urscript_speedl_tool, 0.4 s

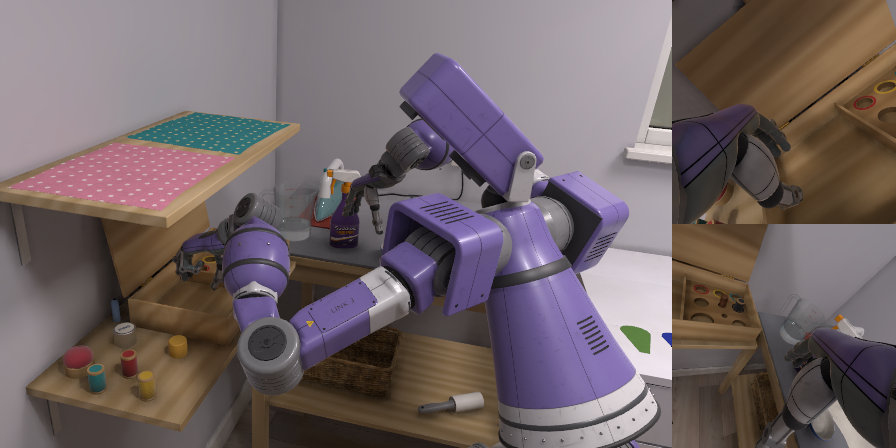R 91 492 1174, 0 100 0, -59 0 81, 96, tips 15 -12 123, 21 106 124, 4 106 125, -13 107 122. L -248 573 1007, -17 98 6, 93 18 -31, 47, tips 15 -16 124, 23 -77 125, 6 -78 125, -10 -40 66. Base. Camera 676, 2 40 92, 100 -6 0

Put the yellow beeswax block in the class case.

speedl(in_tool([0.000, 0.000, 0.000, 0.00, 0.00, 0.00]), a=5) # right
rq_move(0) # right
set_thumb([0.000, 0.000, 0.000]) # right
set_index([0.000, 0.000, 0.000]) # right
set_middle([0.000, 0.000, 0.000]) # right
set_ring([0.000, 0.000, 0.000]) # right
speedl(in_tool([-0.177, 0.040, 0.018, -0.17, 0.01, 0.01]), a=5) # left
rq_move(131) # left
set_thumb([0.000, 0.000, 0.000]) # left
set_index([0.000, 0.000, 0.000]) # left
set_middle([0.000, 0.000, 0.000]) # left
set_ring([0.000, 0.000, 0.000]) # left
set_base([0.000, 0.000, 0.000])
